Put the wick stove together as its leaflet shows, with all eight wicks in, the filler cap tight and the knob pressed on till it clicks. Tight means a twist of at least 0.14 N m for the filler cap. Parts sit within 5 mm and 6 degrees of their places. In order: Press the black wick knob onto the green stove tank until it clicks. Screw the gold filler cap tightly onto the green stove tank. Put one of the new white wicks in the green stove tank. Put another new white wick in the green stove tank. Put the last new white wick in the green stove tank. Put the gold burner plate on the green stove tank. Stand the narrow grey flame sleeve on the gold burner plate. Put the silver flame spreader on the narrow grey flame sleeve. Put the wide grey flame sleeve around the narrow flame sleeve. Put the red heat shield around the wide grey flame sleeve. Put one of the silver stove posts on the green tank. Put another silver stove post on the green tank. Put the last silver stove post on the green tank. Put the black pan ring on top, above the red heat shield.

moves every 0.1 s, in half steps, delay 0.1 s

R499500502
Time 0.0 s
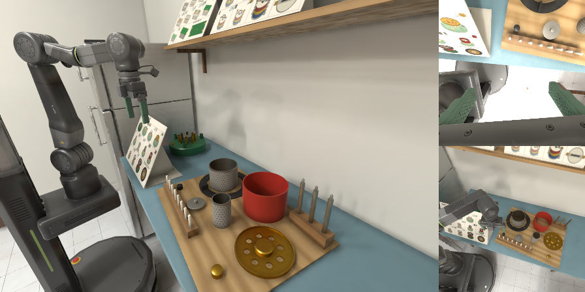C522 R429540421500600500570500429110e340477448

R499494502
R497484501e500484500
R497470501e500468500
R499458502e500460500
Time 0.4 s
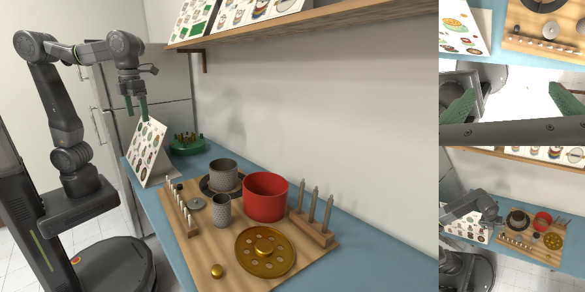C522 R429537421500600500570500429110e340476448

R499448502e500460500
R500452500e500460500
R498456499e500460500
R497460501e500460500
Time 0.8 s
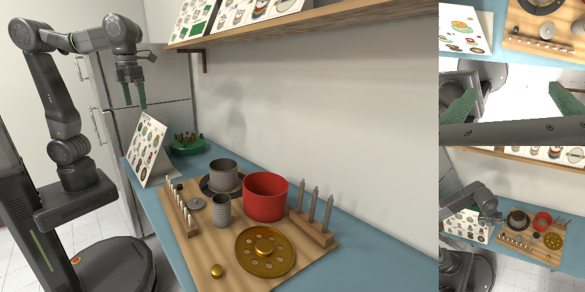C522 R429526421500600500570500429110e340465448

R497460501e500460500
R499462502e500460500
R499462502e500460500
R499460502e500460500
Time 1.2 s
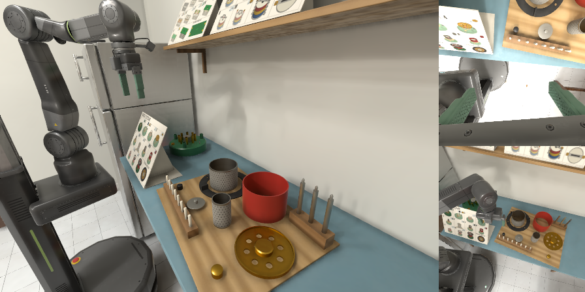C522 R429517421500600500570500429110e340456448

R497458501e500460500
R497464501e500460500
R497478501e500464500
R499492502
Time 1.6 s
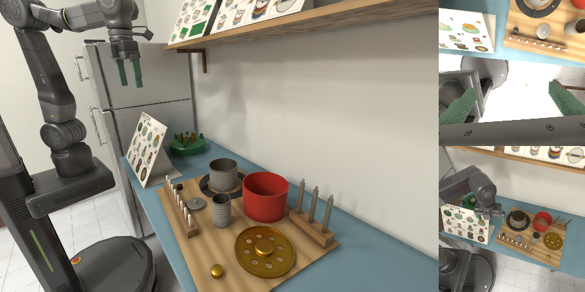C522 R429510421500600500570500429110e340447448

hold
hold
hold
hold
R511502506500500500460
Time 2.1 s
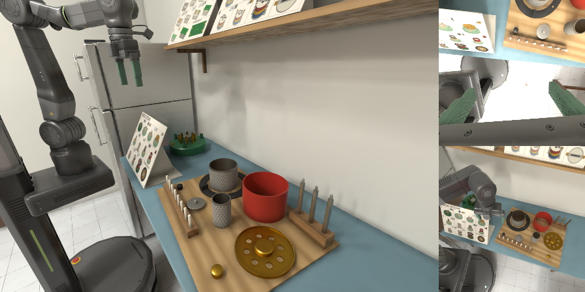C522 R429510421500600500570500429110e340447448

R525512513500500500460
R542534520500500500460
R554554527
R559568530501500498500
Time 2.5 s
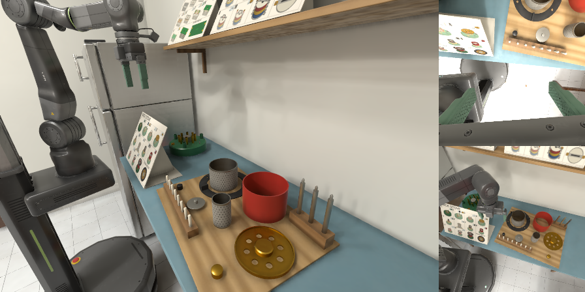C522 R436515424500600500570500429104e349448448

R559576530504500495460
R554582529504500495470
R545588528504500495500
R534592524504500493500
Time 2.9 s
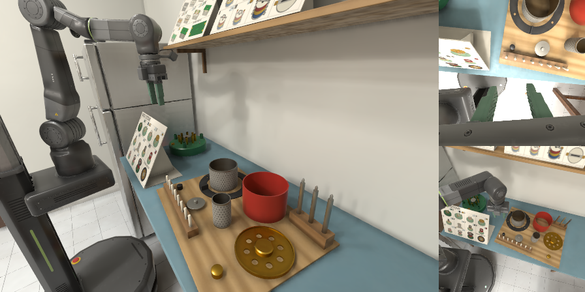C522 R449533431502600502570500429042e362450448

R519596519504500493500
R499598515506500494500
R482600509506500494500
R476598502504500493500
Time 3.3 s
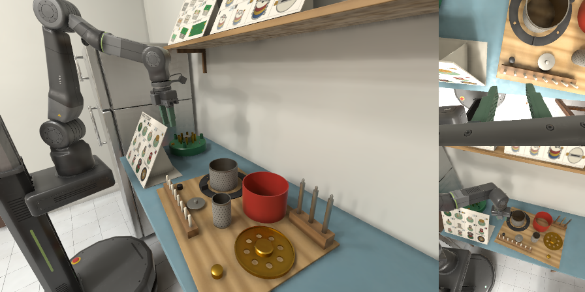C522 R452554435506600506570500429042e369452448

R478598501504500493500
R487600500506500494500
R497602501506500494500
R508600503504500495500
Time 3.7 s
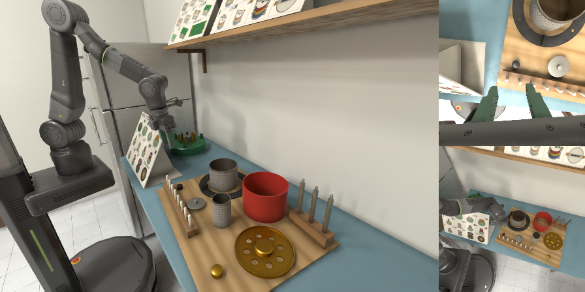C522 R448577435510599510570500429042e379456447

R513598504504500495500
R517598506504500495500
R519596506504500495500
R515584505
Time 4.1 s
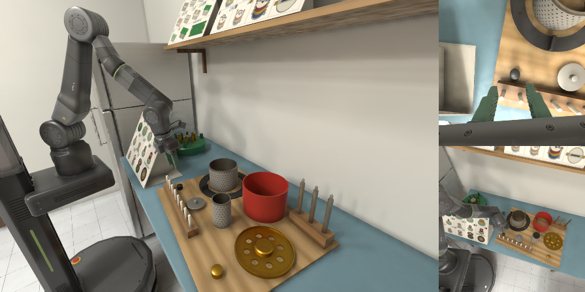C522 R452597435513598513571500429042e393463446

R508568503501500496500
R500546500
R498528499
R498514499
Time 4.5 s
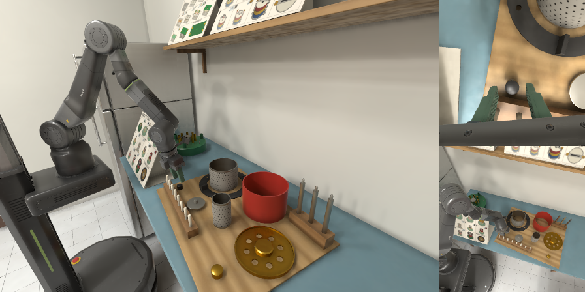C522 R454613436515598514571500429042e406473445

hold
hold
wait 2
R497498501
R496496501
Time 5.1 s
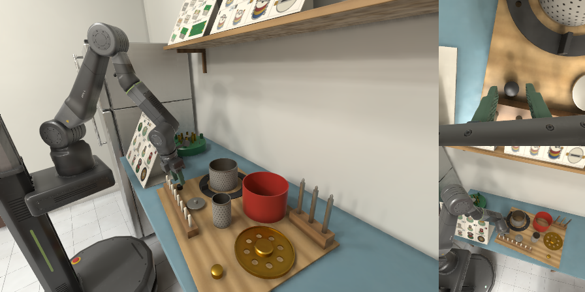C522 R454614436515598514571500429042e407474445

hold
R497498501
hold
hold
R499508502
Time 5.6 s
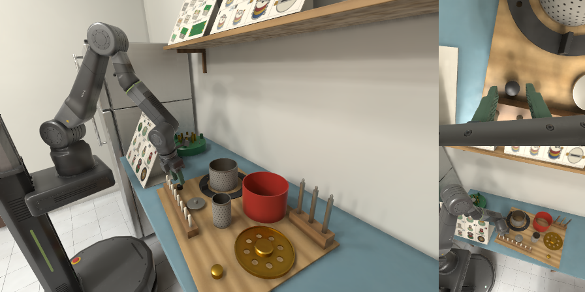C522 R454614436515598514571500429042e406473445

R499518502
R499524502
R498524499
R498522499
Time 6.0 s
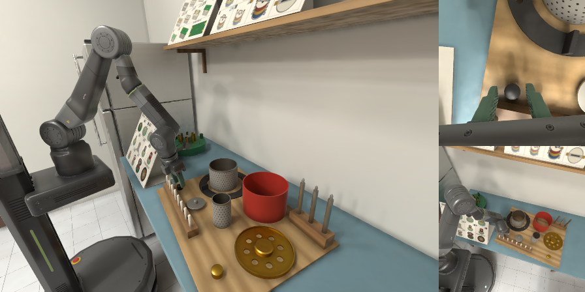C522 R454619436515598514571500429042e410477445

R497516501
R497506501
hold
hold
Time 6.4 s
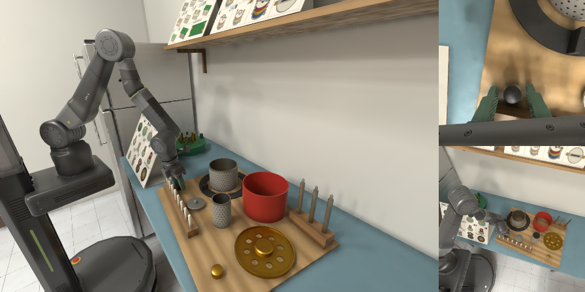C522 R454621436515598514571500429042e412478445

R498500499500500500474
hold
hold
hold
hold
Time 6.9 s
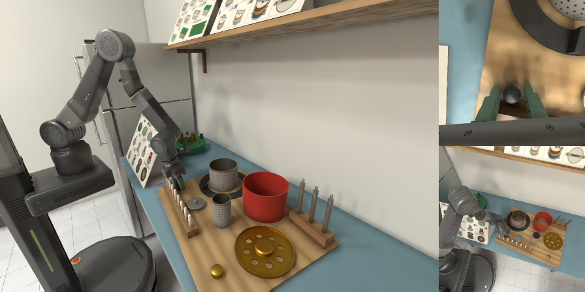C522 R454621436515598514571500429025e412479445

hold
R499486502
R501468504
R512450515
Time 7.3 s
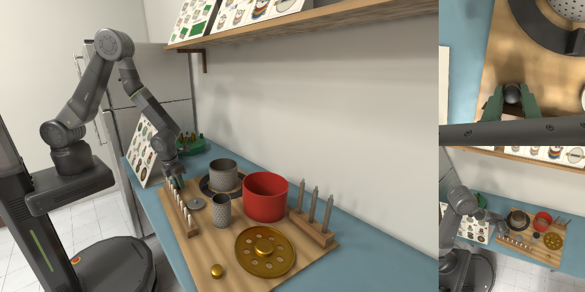C522 R454618436515598514571500429025e410476445

R531434534
R548430552
R559436564500502500500
R562444572500504500500
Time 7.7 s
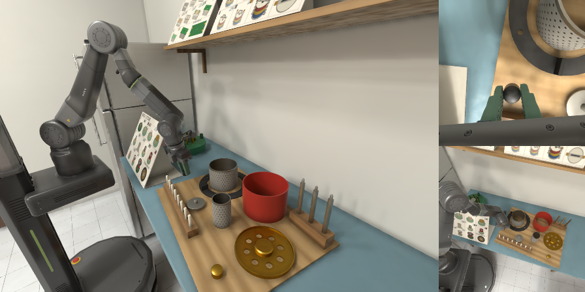C522 R464604447515598514570500429025e403471452

R561450577500506500500
R554454584501508498500
R546458589503508499500
R536460594502508501500
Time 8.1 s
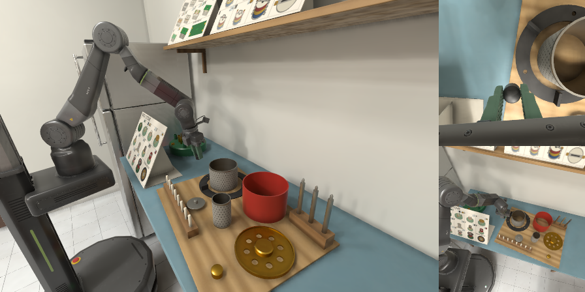C522 R477594465516598513566500425025e402471461

R522464598500510500500
R507472604501512498500
R495478608501512498500
R483488606500512500500
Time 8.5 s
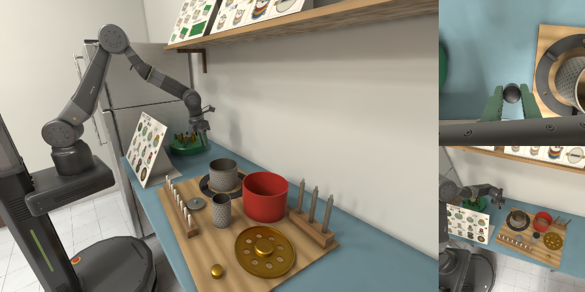C522 R480589485517598512560500420025e400471469

R475498606500510500500
R471506606501510498500
R471510606503510499500
R469512604502508501500
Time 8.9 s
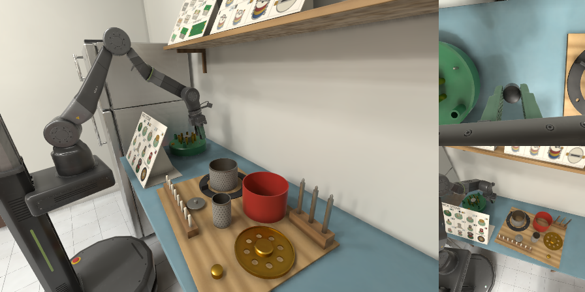C522 R474589511518598510553499415025e396472484

R469514604500506500500
R472516596500504500500
R476518583
R484518560
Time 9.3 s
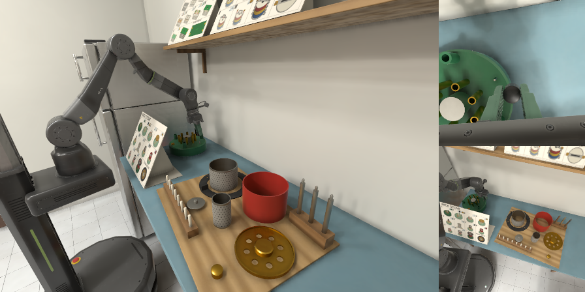C522 R468593532518598509550499413025e393477495

R490518537
R494514517
hold
hold
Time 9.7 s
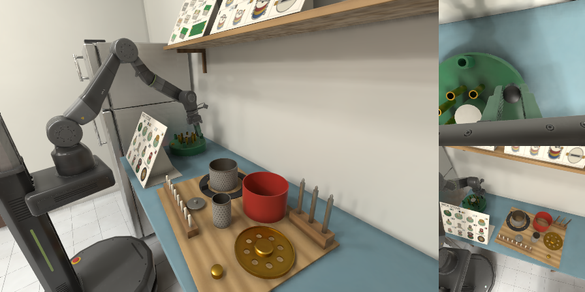C522 R467596537518598510550500413025e394479499

hold
hold
hold
R499498497
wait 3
R499510497
R499522497
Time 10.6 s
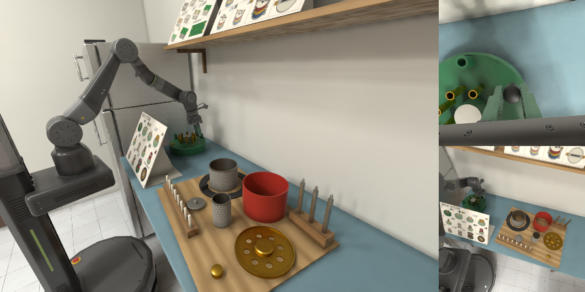C522 R467597537518598510550500413025e394479499

R499530497
R498530499
R496526499
R498520499
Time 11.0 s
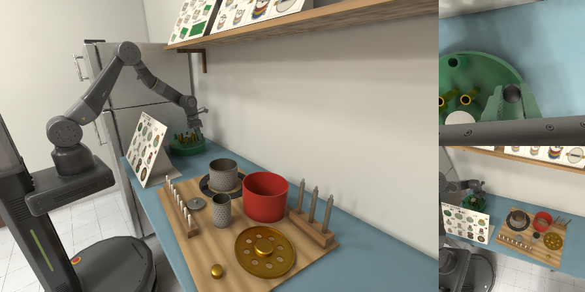C522 R467604537518598510550500413025e396482501

R498520499
R498520499
R498518499
R498514499
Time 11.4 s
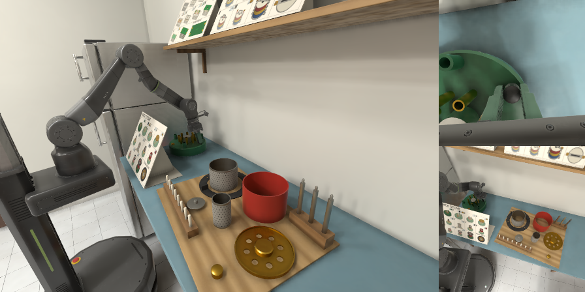C522 R467608537518598510550500413025e398485502

R499508497
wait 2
R498498499
R498496499
R496494499
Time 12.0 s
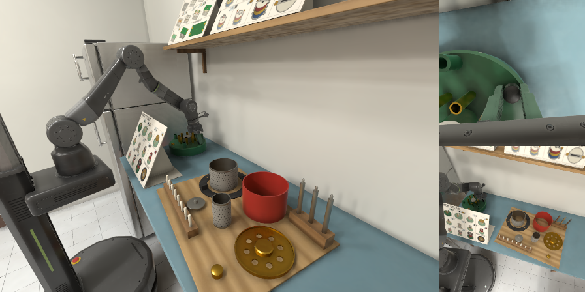C522 R467609537518598510550500413025e398485502

hold
hold
R498498499
hold
hold
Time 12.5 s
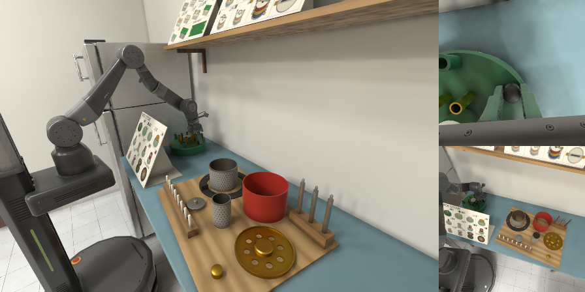C522 R467609537518598510550500413025e398485503

hold
R498498499500500500521
hold
hold
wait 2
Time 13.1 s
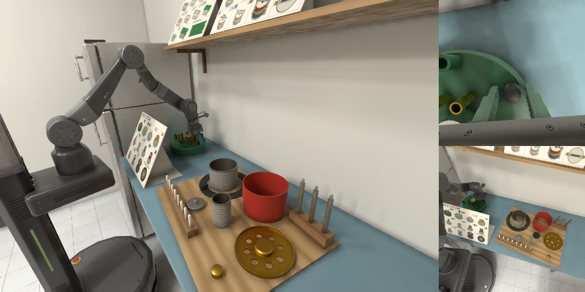C522 R467609537518598510550500413046e398485503

hold
R499492497
R499474497
R498460493
R501458484
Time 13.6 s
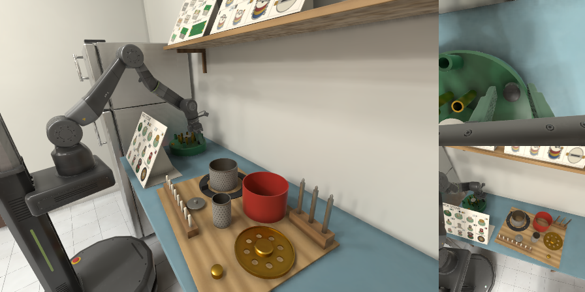C522 R467605537518598510550500413046e397483501

R506462464500496500500
R513462437500492500500
R517464417500490500500
R518466407500490500500
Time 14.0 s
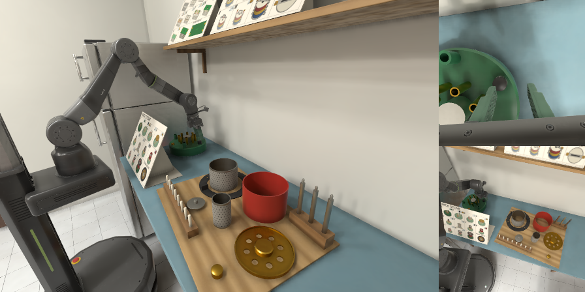C522 R469597527518598511553500415046e396476492

R518468403500488500500
R518470403500486500500
R518470403498486499500
R515472404498486499500
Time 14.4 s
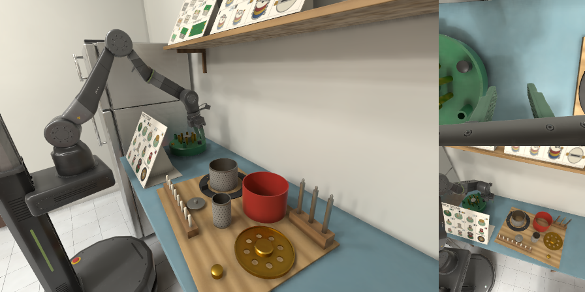C522 R474590506517598513561500421046e397471479

R513472403500484500500
R514472401500484500500
R512472401500486500500
R508474401498486499500
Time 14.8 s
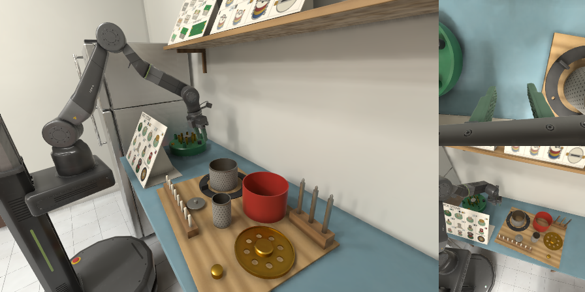C522 R478585484515598515570500429046e397468467

R505476403498486499500
R504480400500488500500
R506484399500490500500
R506488399498492499500
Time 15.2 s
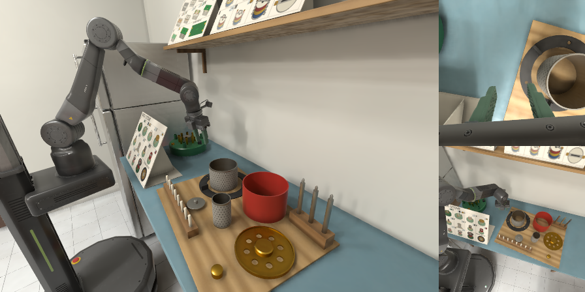C522 R479580462514598516577500436046e397467456

R506496407498494499500
R506502420500498500500
R504508438
R500512462
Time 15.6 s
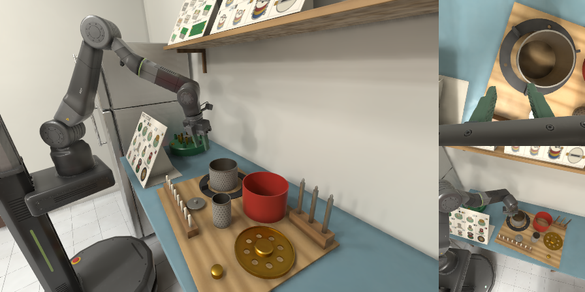C522 R481580444513598517579500439046e399468450

R499512483
R497506495
hold
R498498499
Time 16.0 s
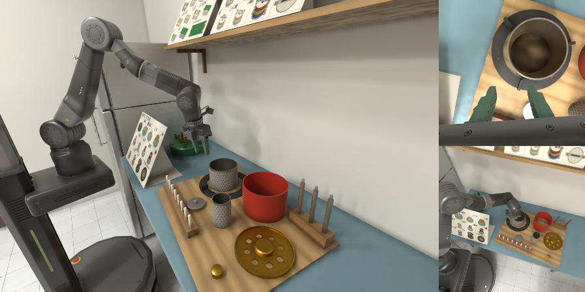C522 R481582439513598516579500439046e401469447

hold
B500498500
B500491500
B499481500
B499469500
